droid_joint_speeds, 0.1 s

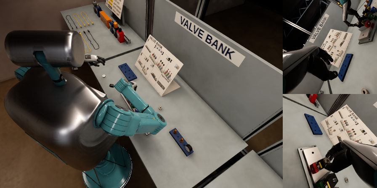R joints 38 23 -65 119 7 -98 68, 404 -61 108, 1 0 -100, 100 -1 1, 18, tips 14 30 124, 23 63 125, 6 63 125. L joints 6 48 -7 111 80 -42 -53, 480 258 173, 50 -19 -84, -45 78 -44, 35, tips 15 -22 124, 24 -71 125, 7 -72 126. Torso joints 409. Base. Camera -153 -455 977, 53 30 -79, 50 -87 0

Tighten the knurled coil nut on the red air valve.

[0.04, 0.08, 0.02, 0.03, 0.19, 0.13, -0.19, 0.97, -0.009, -0.061, 0.010, 0.000, 0.020, 0.000, 0.000, 0.019, 0.000, 0.00, 0.00, 0.00, 0.00, 0.00, 0.00, 0.00, 0.64, 0.000, 0.000, 0.000, 0.000, 0.000, 0.000, 0.000, 0.000, 0.000, 0.000, 0.000, 0.000, 0.00]
